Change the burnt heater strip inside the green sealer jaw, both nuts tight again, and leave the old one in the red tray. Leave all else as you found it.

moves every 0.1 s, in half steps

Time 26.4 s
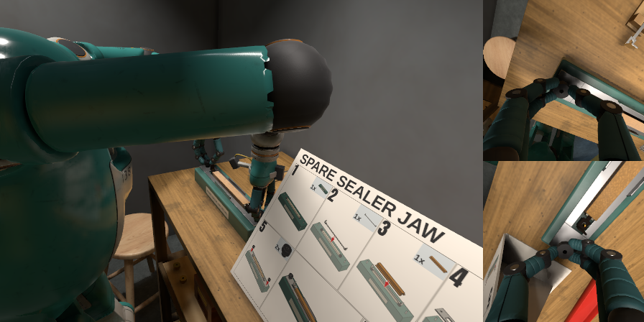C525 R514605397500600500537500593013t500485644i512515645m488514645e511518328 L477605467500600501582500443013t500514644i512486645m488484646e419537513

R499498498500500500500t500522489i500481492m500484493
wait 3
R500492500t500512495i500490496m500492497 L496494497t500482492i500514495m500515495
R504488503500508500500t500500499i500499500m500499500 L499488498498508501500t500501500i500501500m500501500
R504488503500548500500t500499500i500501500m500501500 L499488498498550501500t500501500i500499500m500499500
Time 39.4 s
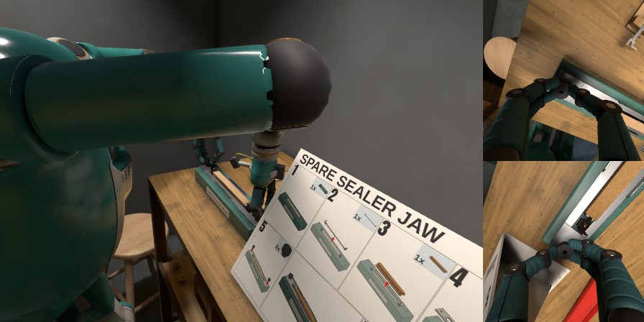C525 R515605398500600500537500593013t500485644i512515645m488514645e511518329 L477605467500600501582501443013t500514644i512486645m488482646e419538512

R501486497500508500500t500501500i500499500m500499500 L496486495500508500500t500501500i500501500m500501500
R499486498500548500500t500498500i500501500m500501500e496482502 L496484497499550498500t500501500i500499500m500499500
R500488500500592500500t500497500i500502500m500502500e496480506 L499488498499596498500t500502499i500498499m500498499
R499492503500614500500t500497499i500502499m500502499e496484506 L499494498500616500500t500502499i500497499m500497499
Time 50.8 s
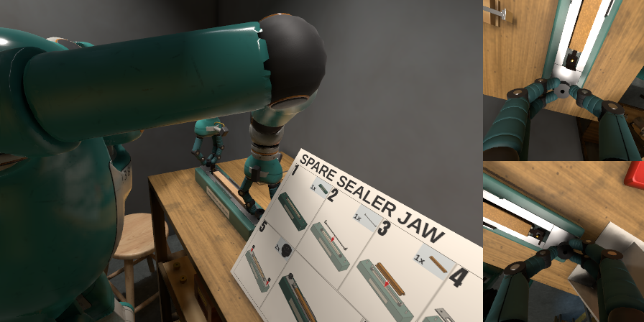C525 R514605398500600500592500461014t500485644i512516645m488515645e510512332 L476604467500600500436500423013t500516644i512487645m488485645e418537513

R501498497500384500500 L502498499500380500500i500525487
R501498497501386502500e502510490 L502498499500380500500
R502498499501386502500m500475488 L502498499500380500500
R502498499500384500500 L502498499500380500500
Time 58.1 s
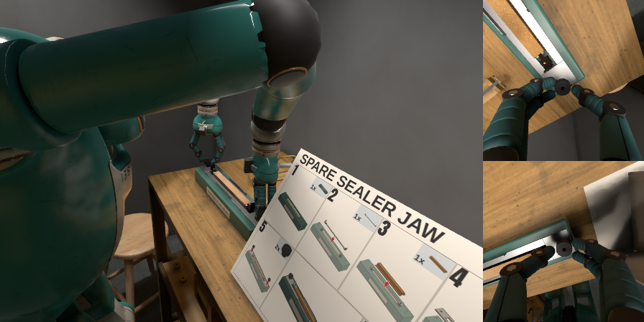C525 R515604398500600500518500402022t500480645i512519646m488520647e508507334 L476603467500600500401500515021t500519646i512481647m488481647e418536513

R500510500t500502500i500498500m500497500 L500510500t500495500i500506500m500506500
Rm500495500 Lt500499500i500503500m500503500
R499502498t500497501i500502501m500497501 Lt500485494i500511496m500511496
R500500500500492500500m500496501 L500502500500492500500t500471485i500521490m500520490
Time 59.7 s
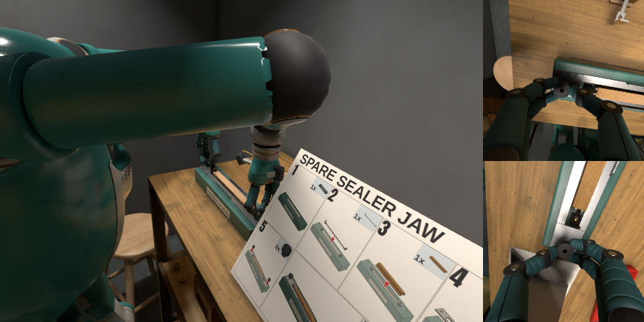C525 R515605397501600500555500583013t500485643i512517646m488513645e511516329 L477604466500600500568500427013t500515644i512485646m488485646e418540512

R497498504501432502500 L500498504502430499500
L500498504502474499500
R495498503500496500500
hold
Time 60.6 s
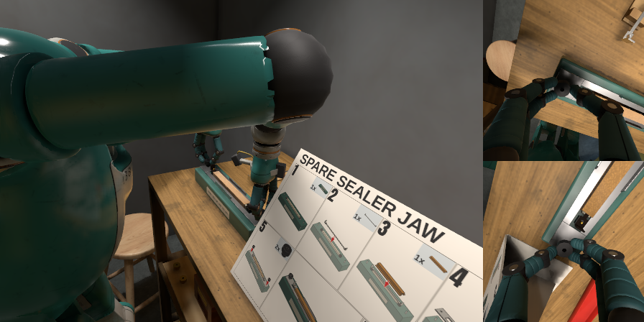C525 R515603398501600500550500587018t500481644i512519646m488515646e511515329 L477603467500600500573500431018t500518645i512483647m488483647e418540513

R496496502501612502500t500498499i500504499m500503499e495484509 L498496501500616500500t500503499i500496499m500497499
R499502503500614500500i500502500 L498502501501620502500t500505500i500495500m500495500
R500502500500616500500 L498502501500620500500t500505501
R500500500500616500500m500503500e497488508 L497500499500620500500i500497501
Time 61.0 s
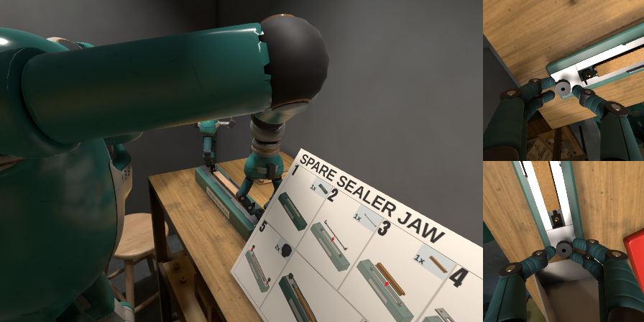C525 R515603398500600500598500520023t500480644i512522646m488518645e510512331 L477603467500600500493500400027t500522645i512479646m488479646e418538513

R500500500500616500500t500498501i500501501m500505501 L497498499500620500500
R499500503500614500500 L498498501500620500500t500501500
R500500500500616500500t500497502e495484509 L501500502500620500500
R503500501500616500500i500501500 L501500502500620500500
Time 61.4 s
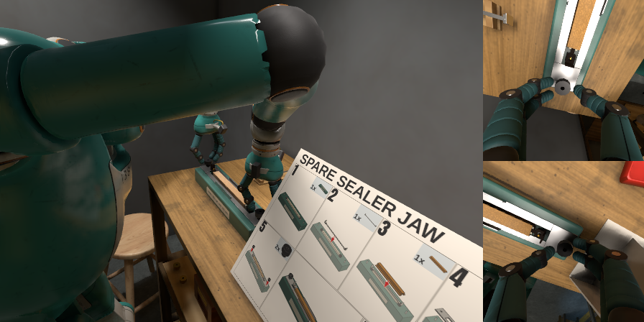C525 R514603398500600500585500448027t500478644i512522647m488522646e509509332 L476602467500600500425500434030t500524645i512477647m488477646e418537513

R501498502500614500500t500498501m500501501 L501500502500620500500
R501500502500606500500e495482512 L499500503500612500500
R501500502499566498500t500499500m500501500 L500500500500570500500
R500500500499526498500 L500500500500526500500
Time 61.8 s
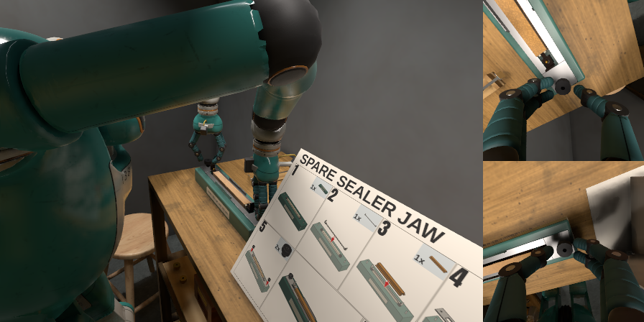C525 R515603398500600500520500402030t500476645i512523646m488523647e508506335 L476602467500600500401500513030t500524645i512477647m488477646e418536513

hold
hold
R500506500t500504500i500496500m500496500 L500506500t500496500i500504500m500503500
R500512500t500508500i500493500m500493500 L499510498t500490500i500505500m500510500
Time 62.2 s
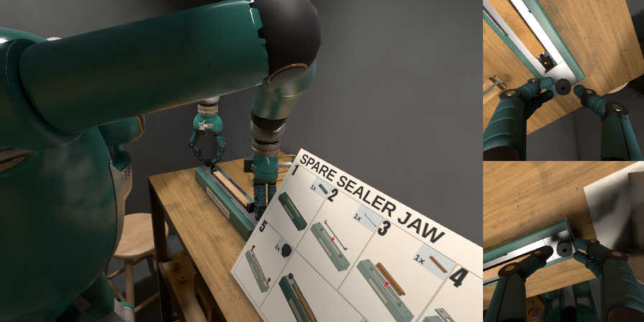C525 R515603398500600500517500402030t500476646i512523646m488523646e508506335 L476602467500600500401500515030t500524645i512477647m488477646e418536513

Rt500510497i500493498m500493498 L499508498i500505500
R500502500t500502500i500498500m500498500 L500502500t500495500i500505500m500504500
Rm500496500 Lt500502500i500505500m500499500
R500500500500492500500t500511496i500492498m500493498 L500502500500492500500t500498499i500501499m500501499
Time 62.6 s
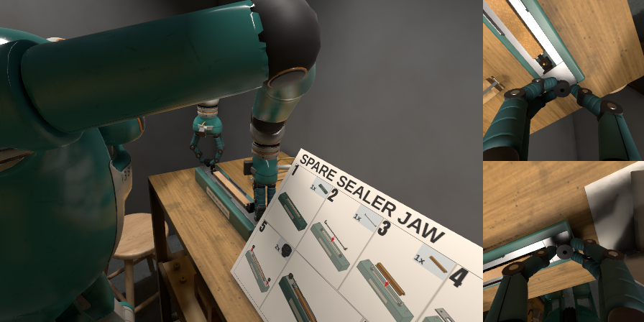C525 R515604398500600500518500402020t500481645i512519646m488518646e508507335 L476604467500600500401500515019t500519646i512483647m488482647e418537513

R500498500500452500500t500525488i500481493m500482493 L500502500500450500500t500483493i500510496m500513495
R500498500501410502500t500532482i500475489m500477489 L499502498500406500500t500470485i500519491m500523490
R499498498500390500500t500524488i500481492m500482492e504514489 L501500497500386500500e502500499
R501498497500384500500t500526486i500479491m500480491 L502498499500380500500t500472485i500519492m500523490
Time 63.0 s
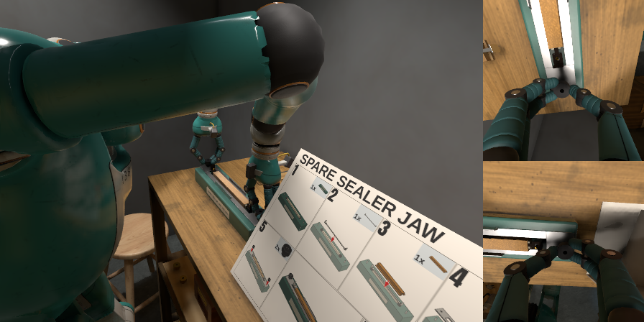C525 R515605398500600500567500426014t500484644i512516646m488515645e509510333 L476604467500600500409500459014t500516645i512485645m488484646e418537513

R501498497500384500500t500529484i500477490m500478490 L502498499500380500500t500470482i500522490m500526488
R501498497500386500500t500532481i500475488m500475488e503510492 L502498499500380500500t500467480i500525489m500528487
R501498497500384500500t500533479i500474487m500474487 L503498501500378500500t500465478i500526487m500529485
R502496499500384500500 L503498501500380500500m500529486
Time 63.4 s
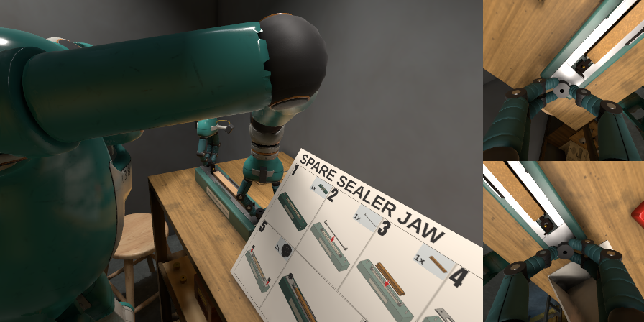C525 R514605398500600500600500492013t500485644i512515646m488515645e510513331 L476604466500600500465500406013t500516645i512485646m488485646e418539513

R502498499500386500500e504510494 L503498501500380500500
R504498498500386500500 L503498501500380500500
R504496500500384500500 L503498501500380500500
R503496501500392500500e501506497 L501498502500388500500
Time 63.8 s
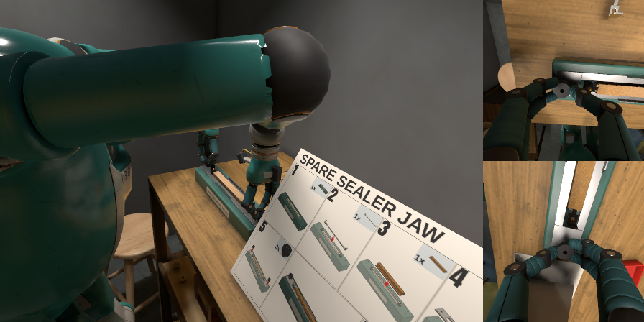C525 R515605397500600500563500578013t500485644i512515646m488515645e511516329 L477604466500600500560500420013t500515645i512485645m488485646e418541512

R503496501500432500500 L501498502500430500500
R501496502500476500500 L500500500500474500500
Lt500468481i500524489m500527487
Lt500473486i500519492m500523490
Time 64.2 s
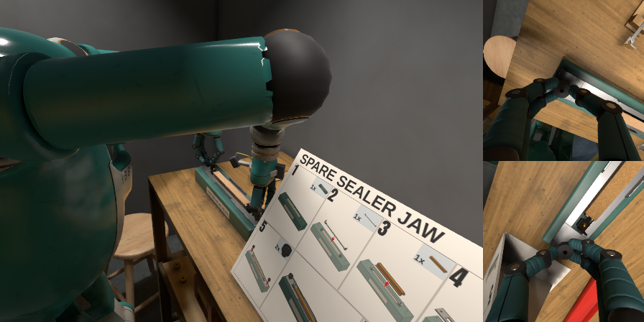C525 R515605397500600500537500593013t500485644i512515646m488515645e511516329 L477604467500600500582500443013t500515645i512485646m488485646e418542512

Rt500526486i500479491m500480491 L500498500t500481491i500513495m500516494
R501492502t500509497i500493498m500493498 L500492500t500493497i500505498m500506498
R502486504500508500500t500499500i500501500m500501500 L498488501500510500500t500501500i500499500m500499500
R501486502500548500500t500498500i500502500m500502500 L500488500500550500500t500502500i500498500m500498500
R499488503500594500500t500498499i500503499m500503499e496484506 L500490500500592500500t500502499i500497499m500497499e500482500
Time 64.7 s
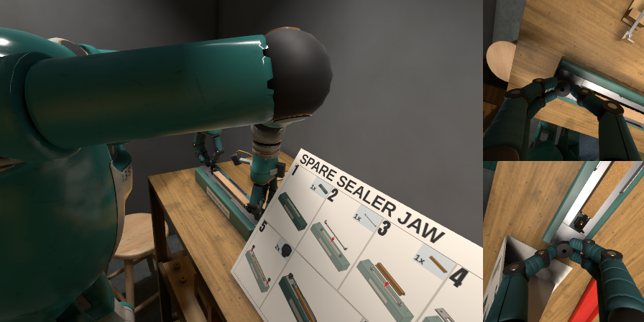C525 R515603398500600500550500586019t500481645i512517646m488516646e511515329 L477603467500600500572500431019t500518645i512483646m488482647e418541512

R496496502500614500500t500498499i500504500m500504500e495484509 L497496499500614500500t500503499i500497499m500497499
R498502501500616500500i500503500 L497502499500618500500t500505500i500495500m500495500
R500504500500618500500t500497500i500503500m500504500e499490507 L497504499498618501500
R500502500500618500500t500497501i500503501m500503501 L498500501500618500500t500503501i500496501
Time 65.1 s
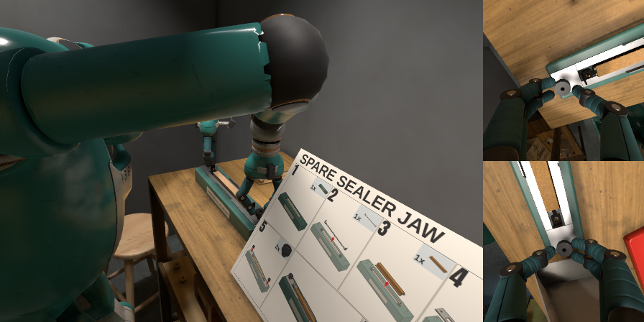C525 R515603398500600500598500518024t500479644i512521646m488520646e510512331 L476602467500600500495500400027t500522645i512479646m488478646e418538513

R498500501500618500500t500497501m500503501e495484509 L498500501500618500500t500502501
R499498503500618500500 L498500501500618500500
R501498502500618500500i500501500e494482510 L498500501500618500500
R501502502500616500500t500499500m500501500 L498500501500616500500
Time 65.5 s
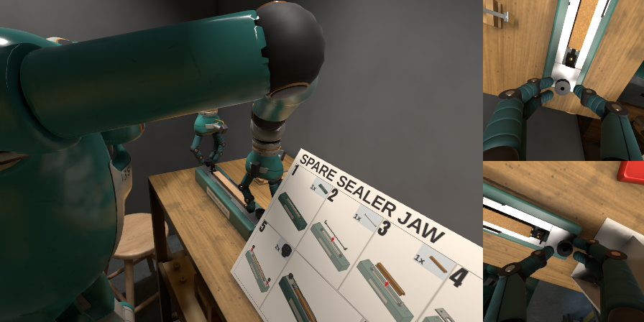C525 R515603398500600500576500435029t500476645i512523647m488522647e509509333 L476603467500600500420500440030t500524646i512477646m488477647e418537513

R500500500500608500500 L501498502500606500500
R500500500500596500500e495480512 L501500502500596500500
R502498499500574500500e487466520 L501500502500576500500
R500498500499538498500 L500500500500540500500
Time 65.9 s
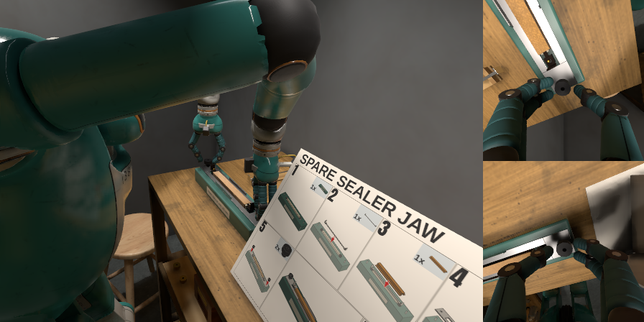C525 R515603398500600500521500402030t500476645i512523647m488523647e508504336 L476603467500600500400500501030t500524646i512477646m488477647e418536513

hold
hold
hold
R500506500t500507500i500492500m500493500 L500506500t500494500i500507500m500507500
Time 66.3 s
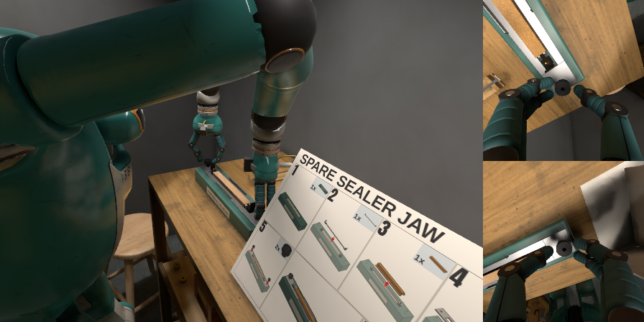C525 R515603398500600499512499401030t500476645i512523647m488523647e507503337 L476603467500600500401500512030t500524646i512477646m488477647e418536513

R500512500t500503499i500497499m500497499 L501510502i500510500m500510500
Rt500515495i500488496m500488496 L500510500m500505500
Rt500504500i500495500m500495500 Lt500494500i500505500m500505500
Rt500497501i500500501m500497501 Lt500492497i500504498m500505498
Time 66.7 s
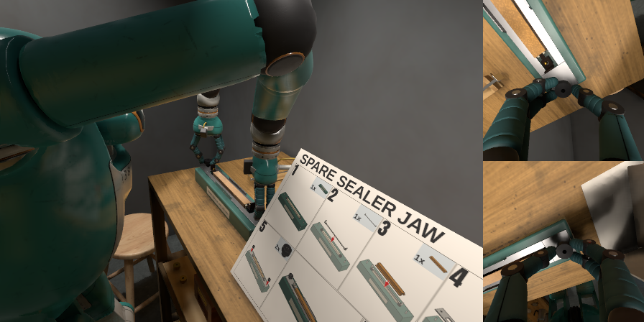C525 R515604398500600499512499401018t500482644i512517645m488516645e507504337 L476604467500600500401500511019t500520646i512484647m488483647e418537513

R502500499500492500500t500506498i500495499m500496499 L500500500500492500500t500478490i500515494m500516494
R500500500501452502500t500522490i500484493m500485494e503504496 L500500500500450500500t500467480i500525487m500525487
R500500500501408502500t500534480i500474487m500476488 L502500499500406500500t500465478i500528486m500528485
R499500498500388500500t500533480i500474487m500477488 L501500497500388500500t500465478i500529485m500529485
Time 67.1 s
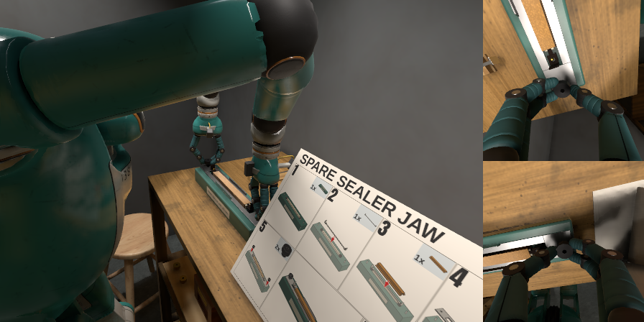C525 R515604398500600499536500407016t500483644i512517646m488515645e508506336 L476604467500600500401500486015t500517645i512484646m488485646e418538513

R499500498502382499500t500533480i500472486m500475488e505514487 L503498496500384500500m500527487
R500498500500382500500t500532481i500471486m500476488 L503498496500382500500t500466479
R500498500500382500500 L504498498500380500500e502500499
R500498500501382502500 L504500498500382500500
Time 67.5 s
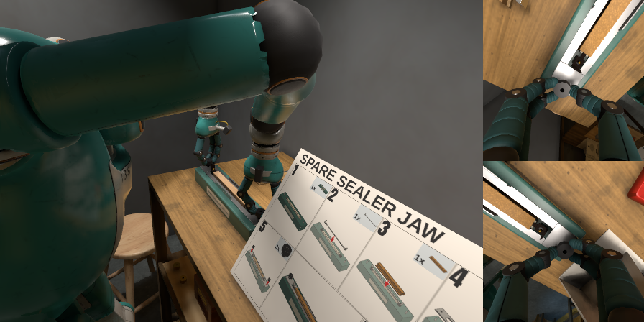C525 R515604398501600499598499478014t500484643i512516646m488514645e509509333 L476604467499600500457500410014t500516644i512484646m488486646e418539513

R500498500501382502500e505514488 L504498498501382497500
R500498500501382502500 L504498500501382497500
R500500500500382500500 L504498503500382500500
R502500499500380500500e504512494 L504500503500382500500
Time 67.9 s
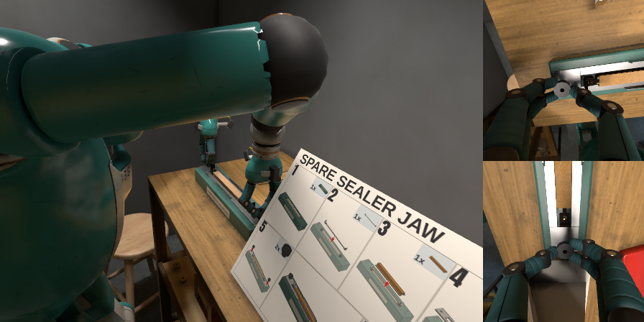C525 R515604398500600500579500561014t500484643i512517646m488514645e510513331 L476604466500600500542500409014t500516644i512484646m488486646e418540512

R500500500498388501500 L503500501500390500500
R500498500498430501500 L503496501502430499500
R498494501 L501494502502474499500
R498490501 L501492502
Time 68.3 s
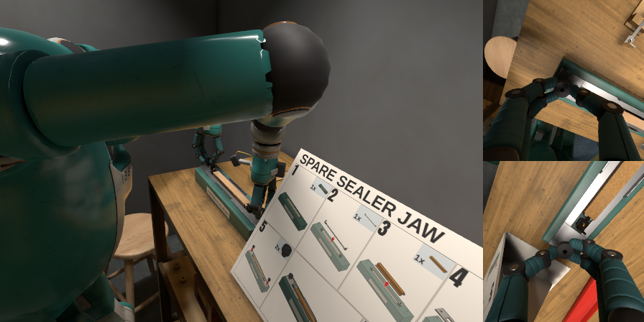C525 R515604398500600499537500593014t500484643i512517646m488514645e511514330 L477603466500600500582500443014t500516644i512484646m488486646e418541512

R500490500 L501490502
R500494500 L501492502
hold
Lt500469482m500525488
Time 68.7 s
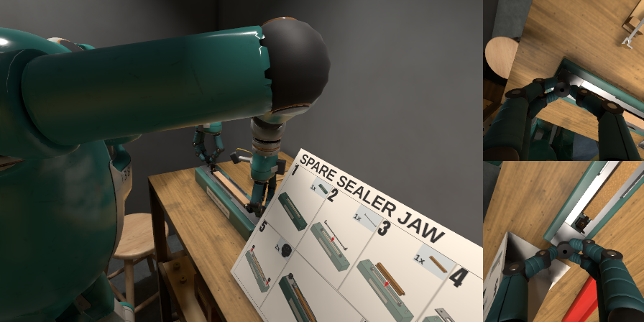C525 R515602398500600499537500593014t500484643i512517646m488514645e510513330 L477602467500600501582500443014t500516644i512484646m488486646e418541512

R500500500 Lt500474487i500525489m500520491
Lt500476488i500523490m500518492
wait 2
R503492501 L497492499
R507482505 L492484502
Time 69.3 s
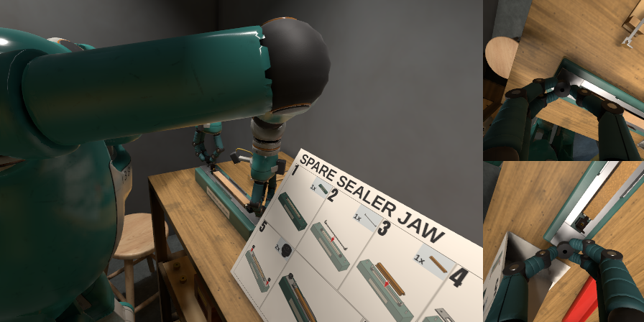C525 R515602398500600499537501593014t500484643i512517646m488514645e510513330 L477602467500600501582500443014t500516644i512484646m488486646e418540513

R520478519 L473478509
R537482535e495500531 L452480515
R553494554e494514552 L430494521
R562508563e494532565 L417512522
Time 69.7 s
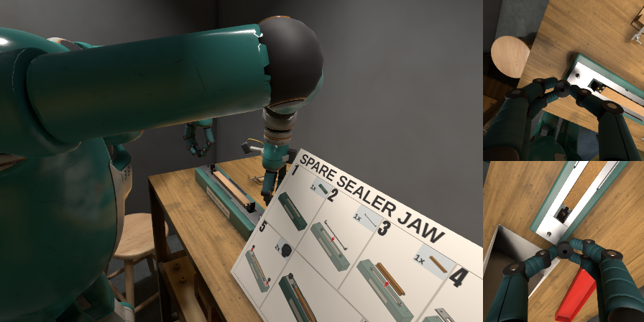C525 R521598403500600500537500593014t500484643i512517646m488514645e510513336 L469598469500600501582500443014t500516644i512484646m488486646e408535515

R558536559e495550567 L422536522498500501500
R550554547e492556562 L437552517
R532570529t500531482i500470485e491556545 L461566510
R515574513 L482572504
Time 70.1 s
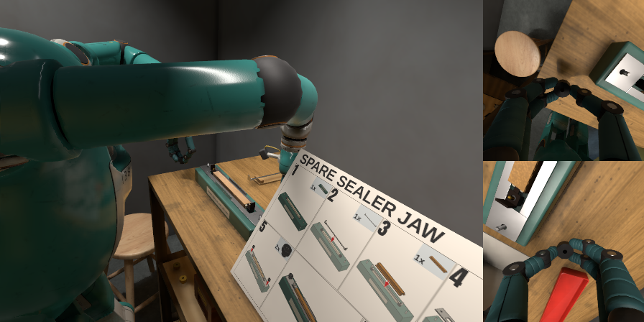C525 R533609415499600499537501593014t500484643i512517646m488514645e508525350 L453608473500600500582500443014t500516644i512484646m488486646e395533517

R506564504 L495562503
R503548501 L498544501
R500526500 L500524500i500524489
R498514501 L500512500t500476489
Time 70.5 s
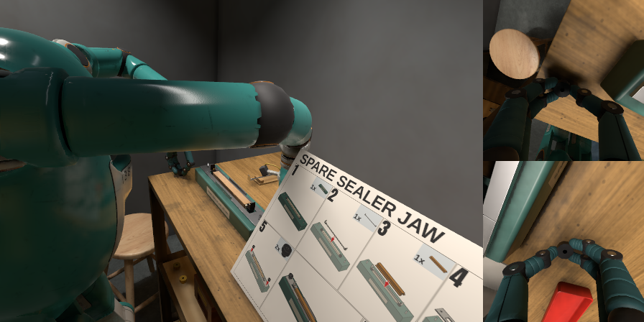C525 R534619416500600499537501593014t500484643i512516646m488514645e507533352 L453619474500600500582500443014t500516644i512484646m488486646e395539517

R500506500502500499500
R500504500 L500502500
hold
hold
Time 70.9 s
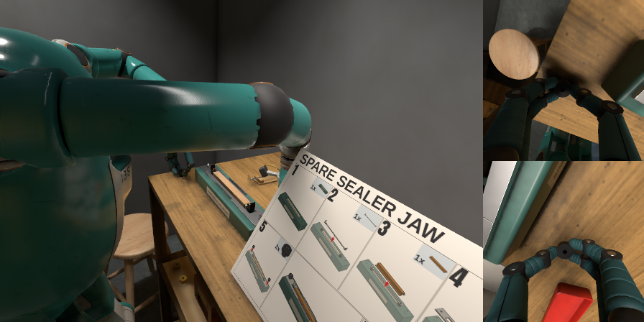C525 R534619416500600500537500593014t500484643i512516646m488514645e507533352 L453619474500600500582500443014t500517645i512484646m488486646e395539517

Rt500517493i500484494m500487495 Lt500487495i500512495m500509497
Rt500501500i500499500m500499500 Lt500499500i500500501m500501500
Rt500499500i500501500m500501500 Lt500501500i500498500m500499500
Rt500498500i500503500m500503500 Lt500502500i500497500m500497500
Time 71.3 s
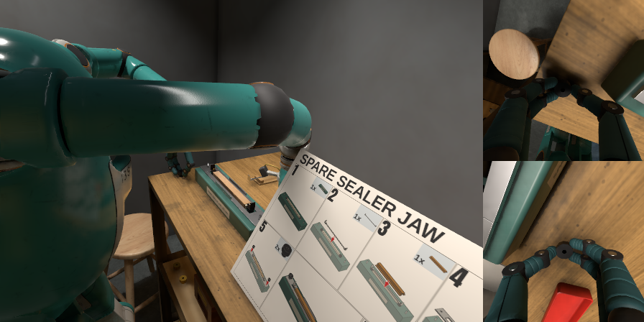C525 R534619416500600500537500593017t500482644i512518646m488515645e507533352 L453619474500600500582500443018t500519646i512483647m488485646e395539517

Rt500497499i500504500m500504500 Lt500503499i500496499m500496499
Rt500492500i500509500m500510500 Lt500508500i500492500m500490500
Rt500480501i500517500m500520501 Lt500511500i500491500m500488500
Rt500483501 Lt500507501m500491501
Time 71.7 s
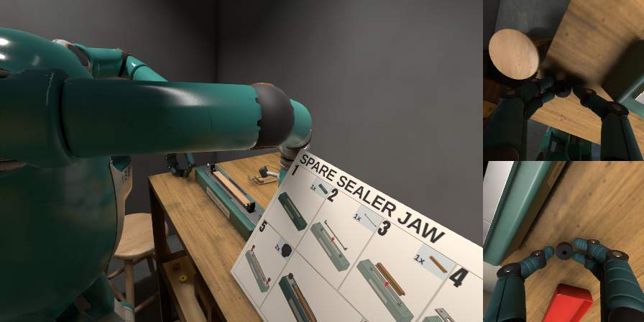C525 R534620416500600500537500593028t500477644i512523646m488521645e507533352 L453619474500600500582500443028t500523645i512478646m488479646e395539517

R500500500t500488501i500511500m500513501
hold
hold
hold
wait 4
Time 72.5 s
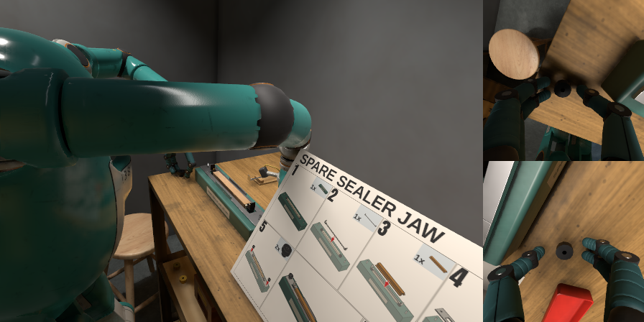C525 R534620416500600500537500593057t500462645i512536646m488536646e507533352 L453619474500600500582500443039t500529646i512472646m488473647e395539517

R500496500 L500496500
R501488502 L500490500
R501470502 L500476500
R501448502 L499456498
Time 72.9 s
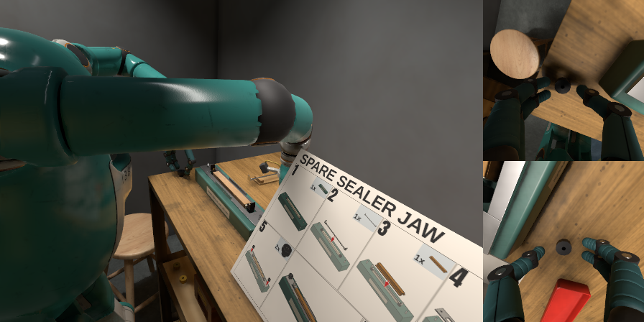C525 R534615416500600500537500593057t500462645i512536646m488536646e507531351 L453615474500600500582500443039t500529646i512472646m488473647e395538517

R496428502e501450493 L499436498
R490414503500502500500e500442491 L500424500
R478418506500510500500e498444492 L501422502
R457440512499524503500 L502430499
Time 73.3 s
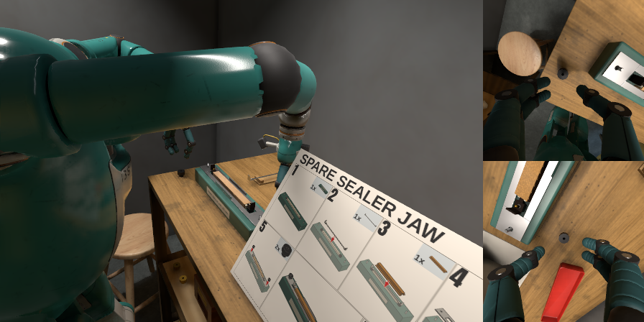C525 R530598417501600500543500591057t500462645i512536646m488536646e507520349 L453599474500600500582500443039t500529646i512472646m488473647e393529517

R435464518498538501500 L502448499
R413484522500550500500 L500472500
R401496526500556500500e487468520 L500488500
R397502530501558502500e483470533
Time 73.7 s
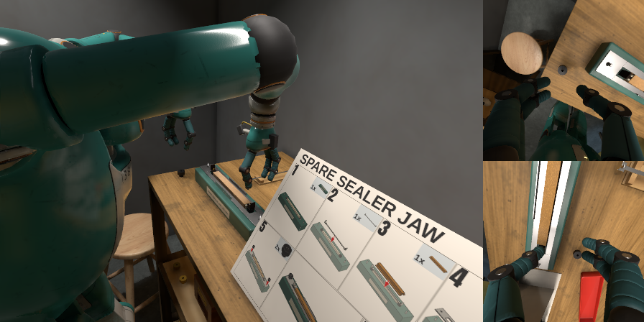C525 R511595422501600500573500569057t500462645i512536646m488536646e506512351 L453593473500600500582500443039t500529646i512472646m488473647e393525517

R407506537501550502500
R425512539500538500500
R448514539500524500500
R470516530
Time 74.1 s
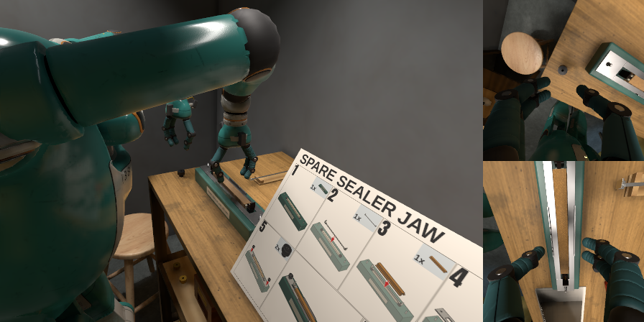C525 R497598430501600500587500549057t500462645i512536646m488536646e501510361 L453594474500600500582500443039t500529646i512472646m488473647e393525517

R487510520
R495504509
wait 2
Lt500501500m500499500
Lt500507502i500493502m500493502
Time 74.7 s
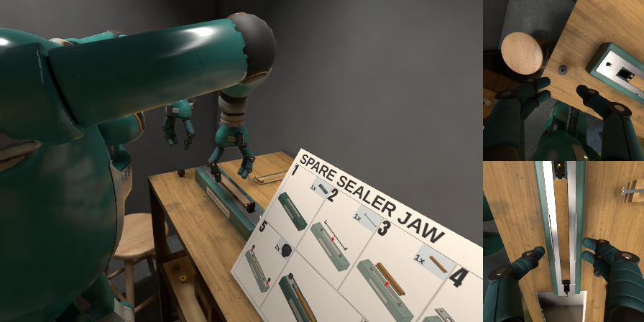C525 R496599432500600500587500549057t500462645i512536646m488536646e500512363 L453594473500600500582500443039t500529646i512472646m488472647e393525517

Lt500522504i500479504m500478504
Lt500535502i500464502m500463502
Lt500538498i500463499m500462499
Lt500527496i500472496m500472496
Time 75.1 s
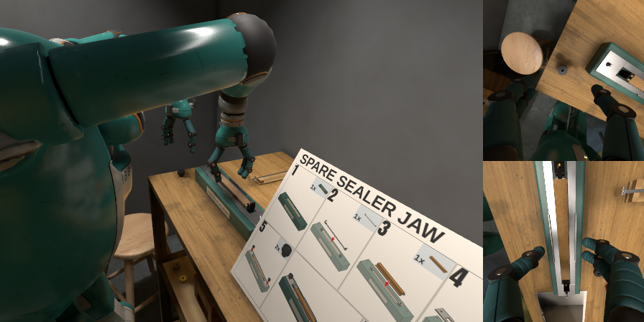C525 R496599432500600500587500549057t500462645i512536646m488536646e500512363 L453594473500600500582500443090t500554650i512447651m488447651e393525517

Lt500515496
hold
hold
hold
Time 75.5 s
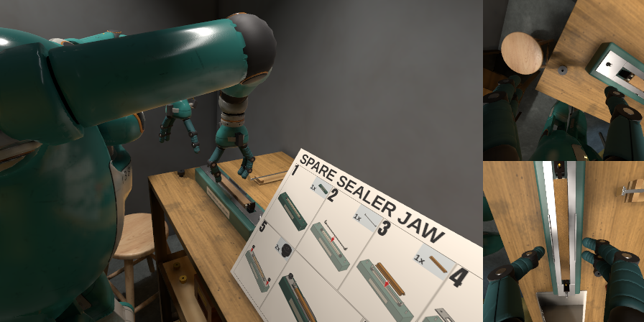C525 R496599432500600500587500549057t500462645i512536646m488536646e500512363 L453594473500600500582500443126t500574646i512427647m488426647e393525517

R500510500 Lt500495500i500504500m500504500
R500522500 Lt500487500i500512500m500512500
R500532500 Li500512500
R499534503 Lt500490500i500511500m500510500
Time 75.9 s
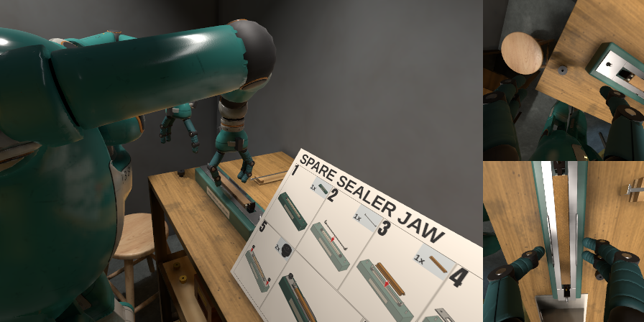C525 R496603432500600500587500549057t500462645i512536646m488536646e500514364 L453594473500600500582500443110t500564646i512437647m488436647e393525517

R500530500 Lt500493500i500511500m500510500
R500522500e496508506 Lt500495500i500511500m500511500
R500510500 Lt500495500i500511500m500510500
Lt500494500i500511499m500510500
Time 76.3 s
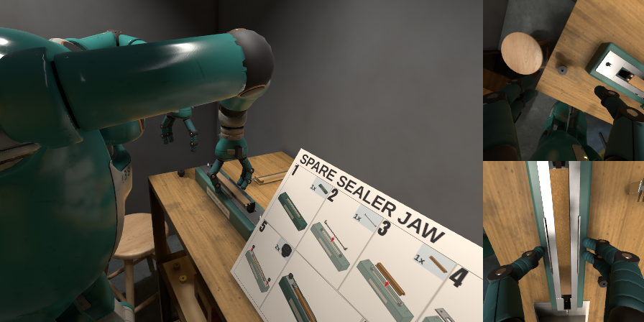C525 R496607432500600500587500549057t500462645i512536646m488536646e500517365 L453593474500600500582500443091t500557646i512449647m488448647e393525517

Lt500493499i500511494m500511496
Lt500492500i500512490m500511493
Lt500492499i500513485m500512487
Lt500491496i500511488m500512486
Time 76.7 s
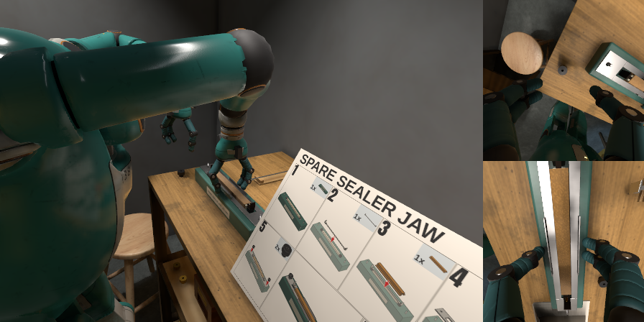C525 R496607432500600500587500549057t500462645i512536646m488536646e500517365 L453594473500600500582500443068t500549645i512464638m488462641e393525517

R500500500t500508500i500492500m500492500 Lt500491493i500510493m500511490
Rt500504500i500497500m500497500 Lt500491490i500510498m500510495
Rt500517497i500488498m500487498 Lt500488487i500512500m500510499
Rt500505500i500496500m500495500 Lt500490490i500512500m500512500
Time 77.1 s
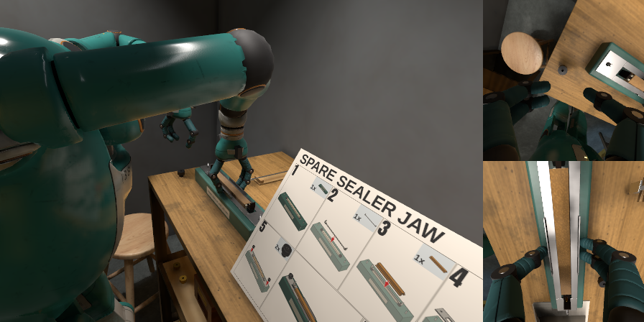C525 R496607432500600500587500549046t500468645i512532646m488532646e500517365 L453594473500600500582500443043t500536635i512477631m488475631e393525517

Rt500499500i500500501m500499500 Lt500492494i500512500m500512500
Rt500513497i500490499m500489498 Lt500494499i500505500m500511500
Rt500529490i500478494m500478494 Lt500495500i500505500m500505500
Rt500538482i500470489m500470489 Lt500495500m500504500
